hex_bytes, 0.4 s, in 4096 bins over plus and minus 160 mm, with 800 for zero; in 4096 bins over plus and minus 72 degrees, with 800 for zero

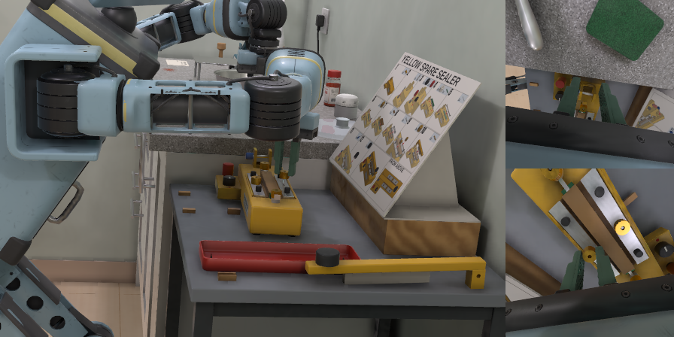R 105 435 1680, 0 100 0, -94 0 33, 19. L 43 349 1909, 0 100 -1, 100 0 9, 29. Base. Camera 536, 2 25 97, 100 -9 0

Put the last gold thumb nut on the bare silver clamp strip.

80280C8218008017FCE05800800800800800800BB6800800800
